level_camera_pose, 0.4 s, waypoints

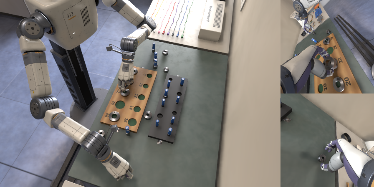R -82 960 266, -1 100 1, 84 1 -54, 52, tips 15 14 124, 23 81 126, 6 80 125, -10 40 67, -21 39 60. L -91 924 714, 0 100 0, 18 0 98, 46, tips 15 -16 124, 24 -77 125, 6 -77 125, -10 -43 56, -22 -42 51. Camera 1009, 0 82 58, 100 0 0
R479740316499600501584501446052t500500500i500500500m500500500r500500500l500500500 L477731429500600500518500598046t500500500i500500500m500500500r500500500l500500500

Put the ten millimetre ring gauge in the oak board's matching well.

R479740317500600500584500446052 L472735407500600500506500600031t501480496i499510499m500510498l501501501
